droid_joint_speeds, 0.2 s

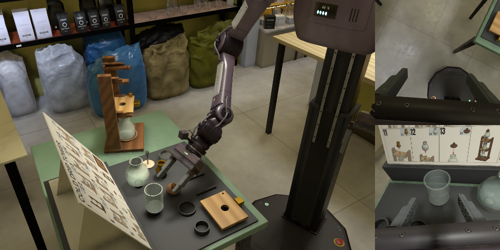R joints 6 30 -46 73 27 -26 48, 556 -275 101, 80 -17 -58, -21 -98 0, 75. L joints -55 23 -14 144 19 -67 9, 255 199 255, 34 -1 -94, 0 -100 1, 110. Torso joints 897. Base. Camera 1144 289 866, -64 -53 -56, -63 77 0

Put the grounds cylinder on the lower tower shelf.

[0.12, -0.10, 0.01, -0.26, -0.08, 0.11, 0.03, 0.31, 0.00, 0.00, 0.00, 0.00, 0.00, 0.00, 0.00, 0.00, 0.000, 0.000, 0.000, 0.00]
